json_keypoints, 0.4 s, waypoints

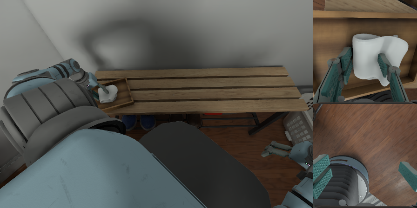R 454 -212 599, 0 0 -100, 0 -100 0, 120. L 213 596 487, 24 -12 -96, 85 -45 26, 50. Camera 82 46 1188, 36 35 -86, 69 -72 -1
{"right": {"points": [454.6, -212.0, 719.2, 454.5, -142.0, 599.1, 454.5, -282.0, 599.2]}, "left": {"points": [185.0, 611.0, 603.0, 243.3, 580.6, 496.6, 183.1, 612.1, 477.9]}}

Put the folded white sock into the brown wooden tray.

{"right": {"points": [454.3, -211.3, 719.4, 454.2, -141.4, 599.3, 454.2, -281.4, 599.4]}, "left": {"points": [195.5, 604.9, 603.9, 245.7, 578.9, 494.7, 199.4, 603.1, 481.0]}}
